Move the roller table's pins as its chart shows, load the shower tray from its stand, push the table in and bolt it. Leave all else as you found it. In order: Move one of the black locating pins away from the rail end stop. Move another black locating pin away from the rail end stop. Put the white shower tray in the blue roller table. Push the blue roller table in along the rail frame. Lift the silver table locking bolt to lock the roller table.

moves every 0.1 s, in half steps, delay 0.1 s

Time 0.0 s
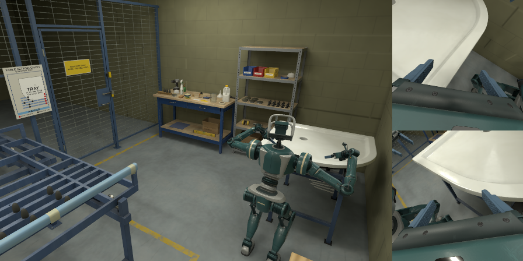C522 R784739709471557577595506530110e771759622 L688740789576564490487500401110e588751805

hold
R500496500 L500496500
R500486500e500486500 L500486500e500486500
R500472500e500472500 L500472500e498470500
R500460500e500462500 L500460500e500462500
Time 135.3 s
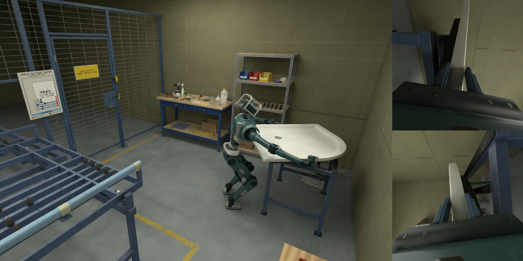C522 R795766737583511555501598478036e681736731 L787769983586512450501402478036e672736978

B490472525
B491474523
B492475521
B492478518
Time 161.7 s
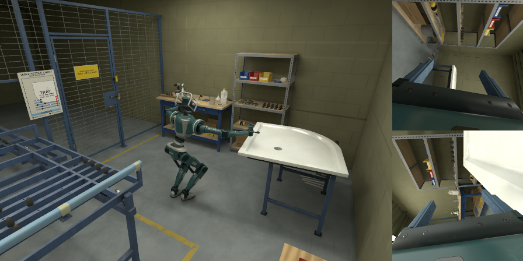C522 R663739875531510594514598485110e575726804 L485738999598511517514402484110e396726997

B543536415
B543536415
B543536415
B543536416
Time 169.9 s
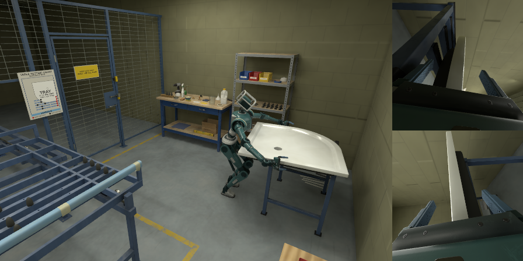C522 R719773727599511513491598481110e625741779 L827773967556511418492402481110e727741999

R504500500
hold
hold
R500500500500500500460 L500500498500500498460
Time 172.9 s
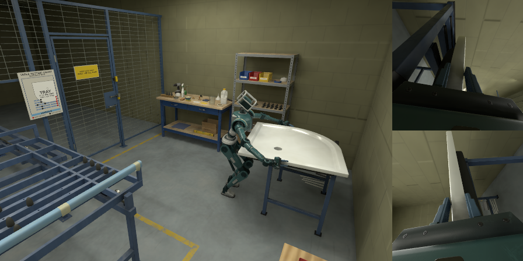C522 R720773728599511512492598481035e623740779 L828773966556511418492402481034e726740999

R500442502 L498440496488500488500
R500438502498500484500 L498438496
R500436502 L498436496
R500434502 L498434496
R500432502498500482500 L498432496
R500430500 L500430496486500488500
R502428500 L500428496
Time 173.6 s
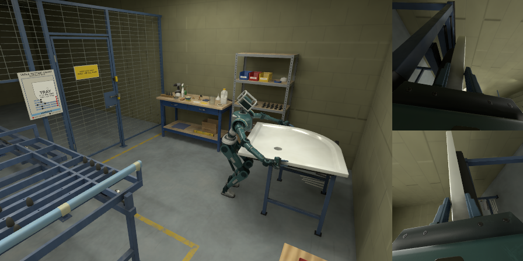C522 R720773728599511512491598481036e623740779 L828773966555511418491402481035e726740999

R502426500498500480500 L502426496484498486500
R504424502 L502424496
R504422502 L502420498
R504418502 L502420498
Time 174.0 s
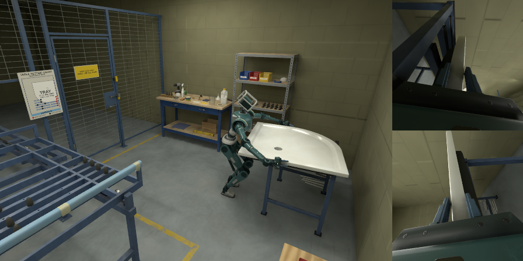C522 R721773727599511512491598481036e623740779 L829773965555511417491402480035e726740999

R504416502 L502420498
R502414502 L500406500
R502414502 L500404500
R502412502 L500410500
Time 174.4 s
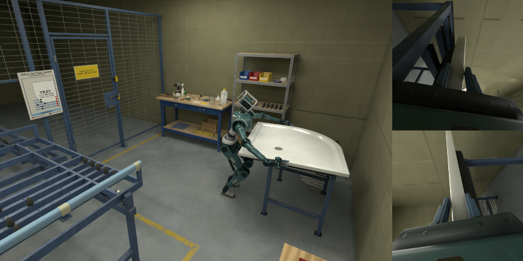C522 R722772727599511512491598480036e624740779 L830770965555511417490403480035e726740999

R504414502 L500420500
R504416502 L502422500
R504414502 L502420500
R502412502 L500418500
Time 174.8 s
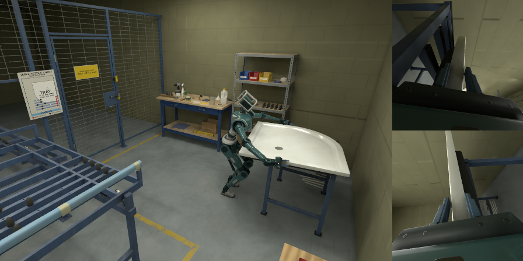C522 R722771727599511512491598480036e625740779 L830769964555511417490403480035e727739999

R500412502 L498418500
R500414502 L500418500
R502412500 L500418500
R502412500 L500418500
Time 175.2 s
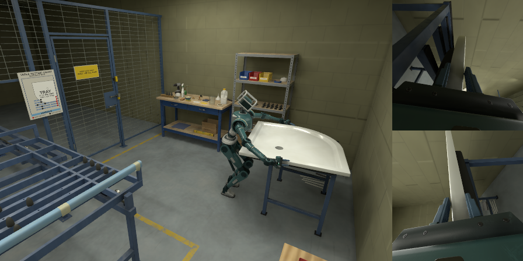C522 R723770726599512512491598480036e626740779 L831768964555511418490403480035e727738999

R502412502 L500418502
R502412504 L500416502
R502410502 L500416500
L500416500
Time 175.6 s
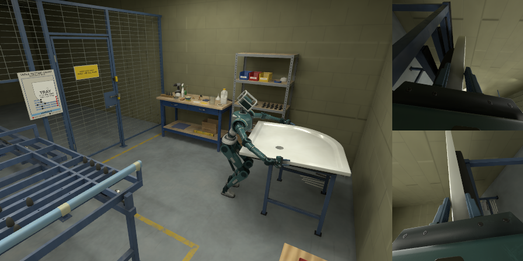C522 R724770726599511512491598480036e626739779 L831767964555511418490403480035e727738999

R500412502
R500414502 L498420500
hold
hold
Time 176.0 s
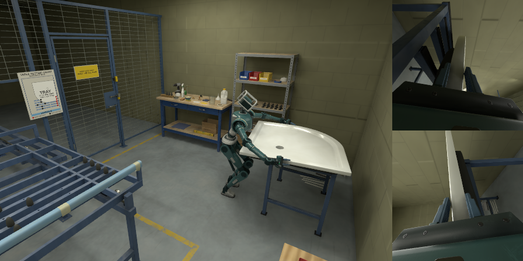C522 R724769726599511512491598480036e627739779 L832766964555511418490403480035e728738999

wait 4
R498414504 L496420500
hold
R500412504 L496418500
hold
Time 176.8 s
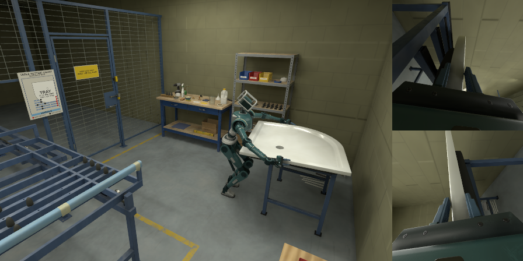C522 R724768726599512512491598480036e627739779 L832766964555511418490403480035e728738999

R500412504 L496418502
Re500484498 L496418502e502486500
R498412504 L496418500
R498412504 L496418500
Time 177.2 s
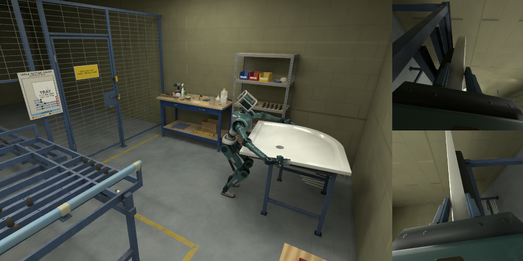C522 R724768726599512512491598480036e627738779 L832765964555511418490403480035e728737999

R498412504 L496420500
R500412504 L498416500
R500410504e502480498 L496414500e502482504
R498408504 L496414502e502480502
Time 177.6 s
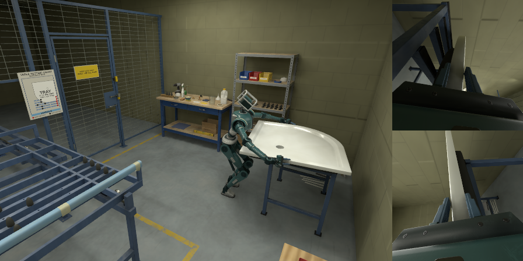C522 R724767726599512512491598480036e627738779 L832765964555511418490403480035e728737999

R498408504 L496414502
R498410504 L496416500
R498410504e500480496 L496416500e500484504
R498408504e500476496 L496414502e504488498
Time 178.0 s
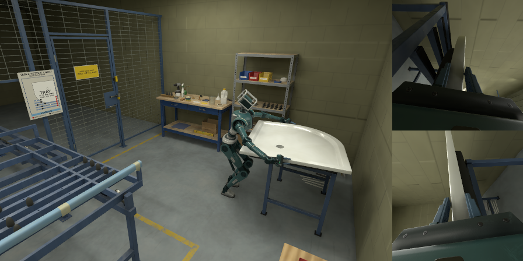C522 R724765726599511512492598480036e627737779 L832763964556510417489403480035e728735999

R498406504e498478496 L496414502e504488498
R500408504e498482496 L494414502e504486502
R500408504e498482494 L496414502e504484502
R500408504e496480494 L496412502e506484502
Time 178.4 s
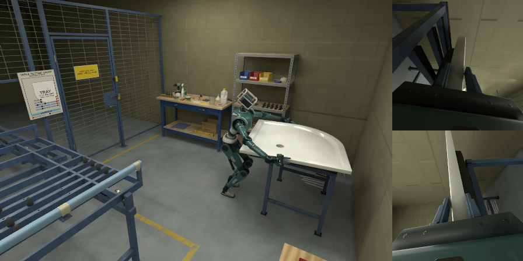C522 R724764726599512512491598480036e627734779 L832762964555511418490403480035e728734999

R498406504e496480494 L494412502e504482502
R498406502e496478496 L494412500e504482504
R498406504e496478494 L494412500e504482502
R498406504e496480496 L494412502e504482502
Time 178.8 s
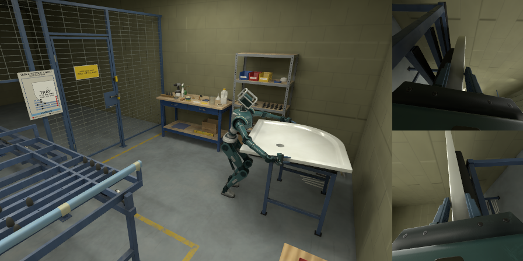C522 R724762726599512512491598480036e627732779 L832759964555511418490403480035e728732999

R498406504e498480496 L494412502e504482502
R498404504e498480494 L494410502e506482502
R498406504e496480494 L496410502e506482502
R498406504e496478494 L496410502e506480502
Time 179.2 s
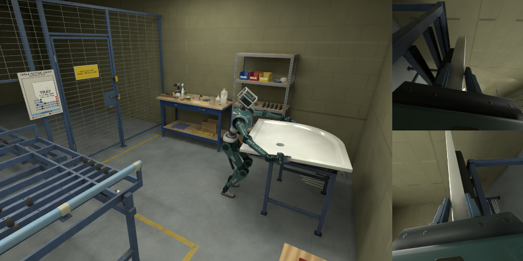C522 R724760726599511512491598480036e627730779 L832757964555511417489403480035e728730999

R498406504e498476494 L494412502e504480502
R498404504e498476496 L494412502e504480504
R498404504e498478496 L494410502e504482502
R498404504e498480496 L494410502e504482502
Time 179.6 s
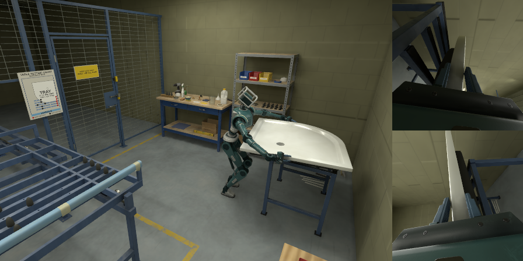C522 R724757726599512512491598480036e627728779 L832755963555511418490403480035e728727999

R498404504e498478494 L494410502e504482502
R498404504e496478494 L494410502e504482502
R498404504e496478494 L494410502e504480502
R498404504e496476494 L494410502e506478502
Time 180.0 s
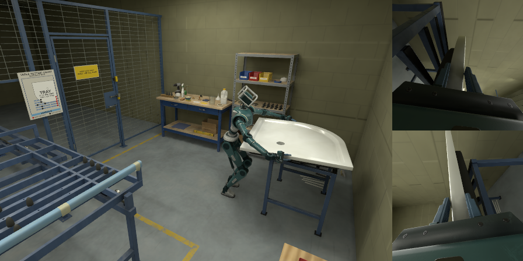C522 R724755726599511512491598480036e627726779 L832753963555511417489403480035e728725999

R498406504e496478494 L494410502e506480502
R498406504e496480494 L494410502e504482502
R498404504e498478496 L494410502e504482502
R498402504e498478496 L494410502e504482502
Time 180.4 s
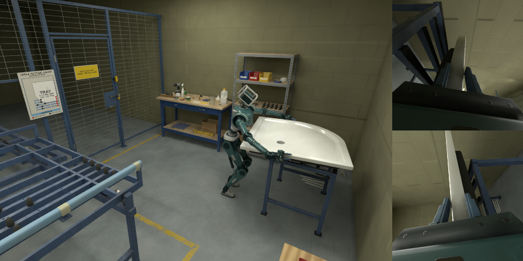C522 R724753726599512512491598480036e627723779 L832750963555512418490403480035e728723999

R498404504e496478494 L494410502e504480502
R498406504e496478494 L494412502e504480502
R498406504e496478494 L494412502e504480502
R498404504e496478496 L492412502e504480502
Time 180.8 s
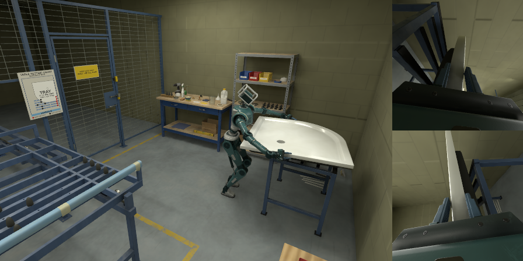C522 R724750726599511512491598480036e627721779 L832748963555511418489403480035e728720999

R496404506e496478496 L492410502e504482502
R498404506e496480496 L494410502e504484502
R498406504e498480494 L494412502e506484502
R498408504e498480494 L494414502e504482502
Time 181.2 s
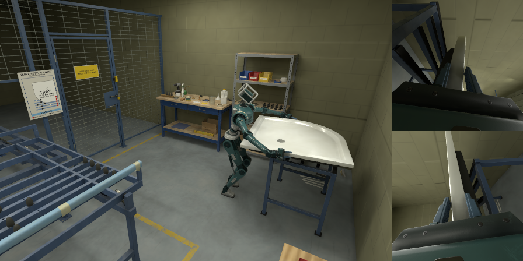C522 R724748726599512512491598480036e627718779 L832746963555511418490403480035e728718999

R498408504e496478494 L494412502e504480502
R496406506e496478494 L492412504e504480502
R496406506e496480494 L492412504e504484504
R498406504e498482494 L494412502e504484502
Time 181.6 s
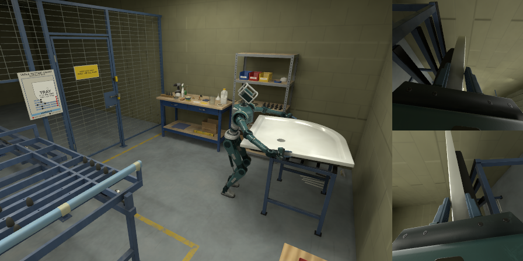C522 R724746726599512512491598480036e627716779 L832744963555512418490403480035e728716999

R498408504e498484494 L494414502e506486502
R498408504e498482496 L494414502e504486502
R496408504e498480496 L492414502e504484502
R496408504e496480494 L492414502e504482502
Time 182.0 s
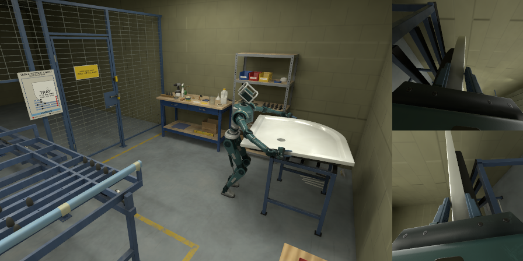C522 R725744726599511512492598480036e627715779 L832742963556510417489403480035e728715999

R498410506 L494414502e500476508
R498410506 L494416504e500476508
R498408506 L494416504
L494414502
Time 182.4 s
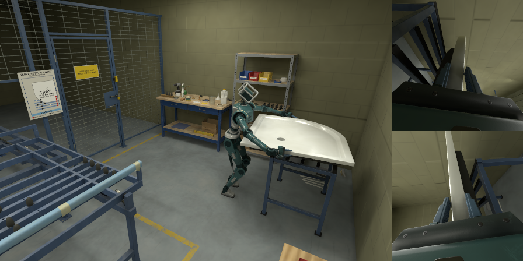C522 R724743726598512512490598480036e627713779 L832741964555512418490403480035e728712999

R496408504e502482498 L494414500e500486502
Re502480498 L494416500e504494494
R496412504 L494418502
R498414506
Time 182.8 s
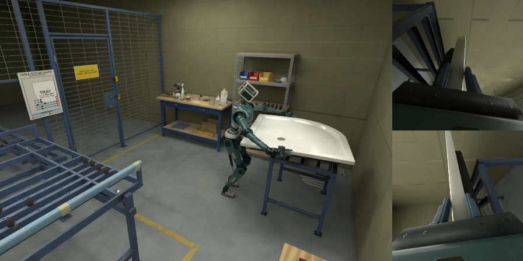C522 R724741725599511512492598479036e627712779 L832739963556510417489403480035e728711999

L494418504
hold
R496412504 L494418502
R496412504
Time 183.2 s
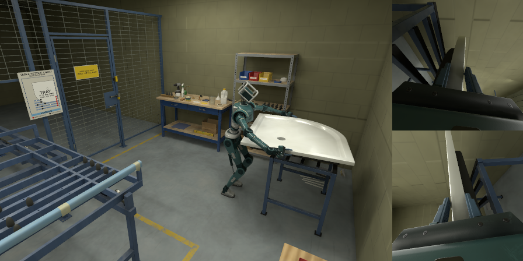C522 R725741726598513512490598480036e627712779 L832739964556512418491403479035e728711999

hold
L494422502
hold
hold
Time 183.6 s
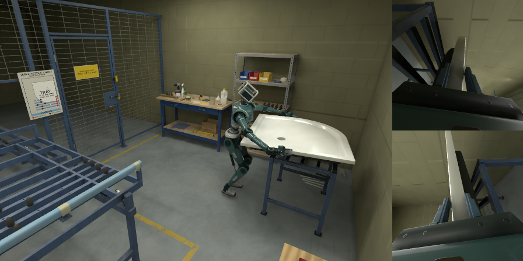C522 R725741726599511512492598479036e627712779 L832739963556510418489403480035e728711999

hold
hold
B499500500
L494420502 B497500499
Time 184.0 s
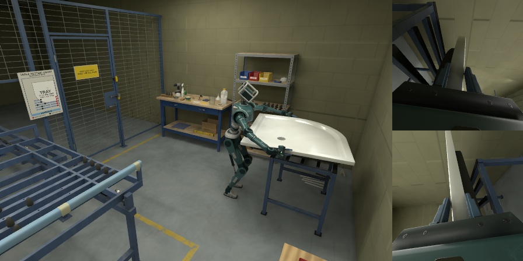C522 R725741726599512512491598480036e627712779 L832739964556512418490403480035e728711999

B495500498
B491500497
B487500496
B483500495
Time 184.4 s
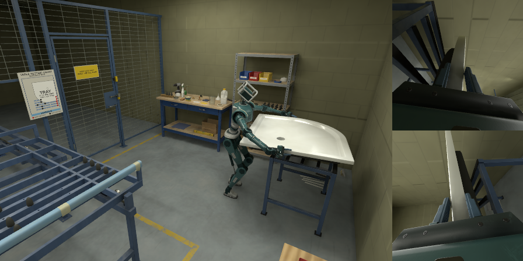C522 R723741726599511512492598480036e624712780 L831739963555511417489403480035e726711999

B480500494
B476500492
B473500491
B469500490
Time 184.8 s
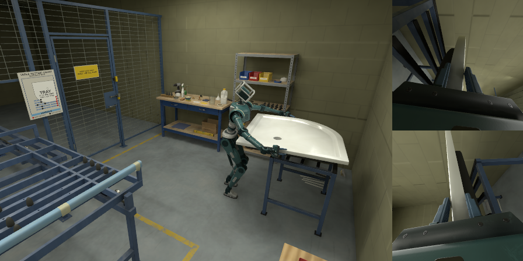C522 R711741728599511510491598480036e614712784 L824739963554511416489403480035e720711999

B466501489
B463501488
B460501487
B457500486
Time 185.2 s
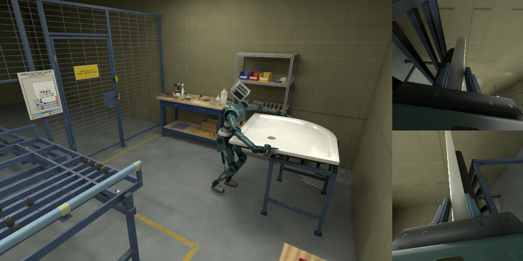C522 R691741731599512507489598481036e596712790 L812739963551512415489403480035e710711999

B454500485
B451501484
B448501483
B445501482
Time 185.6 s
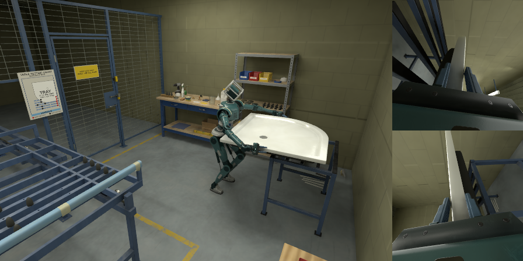C522 R668741736599511503490598480036e573712801 L798739963547510413487403481035e696711999

B443501482
B440501481
B438501480
R496412506 B436501479
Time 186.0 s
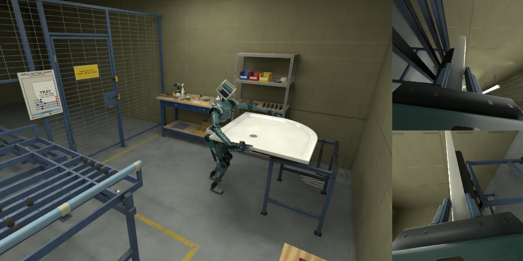C522 R636741745599512497487598482036e544712815 L779739964542512410488403481035e679711999

B435501479
B433501479
B431502478
B430502477
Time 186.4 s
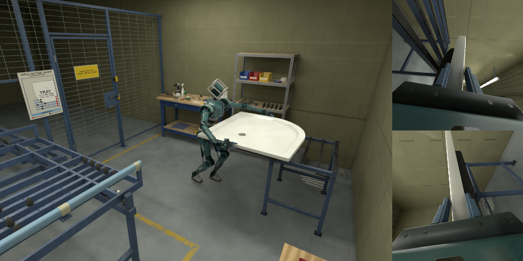C522 R595741759599511490488597482036e512712833 L753739967536510407485403483035e660711999

B428502477
B427501476
B426501476
B426502476
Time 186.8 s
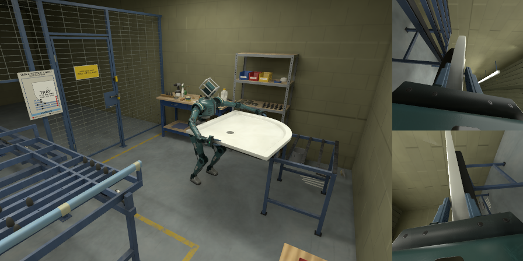C522 R557741776598512483485598484036e478712855 L729739972529512405485403483035e640711999

B425502476
B425502476
B424501475
B424502475
